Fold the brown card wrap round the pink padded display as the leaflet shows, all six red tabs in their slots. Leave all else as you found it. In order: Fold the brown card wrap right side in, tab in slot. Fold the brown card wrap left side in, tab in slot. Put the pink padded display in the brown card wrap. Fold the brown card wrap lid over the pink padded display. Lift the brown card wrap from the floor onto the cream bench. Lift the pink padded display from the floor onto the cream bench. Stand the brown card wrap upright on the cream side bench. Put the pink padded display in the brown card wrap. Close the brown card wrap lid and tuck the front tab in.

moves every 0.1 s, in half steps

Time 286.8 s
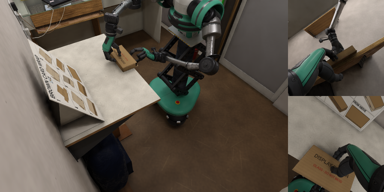C550 R456674478539592509424537447028t515524624i524568625m506567625r490541561l479540555e482630568 L480690494411527464526596510055t515488625i524418626m506418626r490460566l479461559e592678460

Rt500503500i500499500m501500500l500500501
Rr500500501
Rm500501500 L500500500500498500500
R498498496t500501500i500501500r500500502l500500501 L500500504500488500500
R495488496t500499500i500503500m500503500l500500502 L498500505502478499500
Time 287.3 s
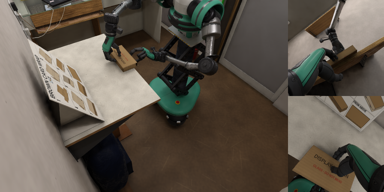C550 R456674478539592509424538447028t515524624i524567625m506568625r491541562l479540557e482630567 L480690494412527461525596511055t515488625i524418626m506418626r490460566l479461559e591679461

R494470497t500498500i500504500m500503500r500500502l500499503 L498500505
R495450498499500503500m500503500r499500502l500500502e511468496 L499498503500494500500
R503430501492500514500l500500501 L500498500
R512422509484502525500r500500502 L495498496
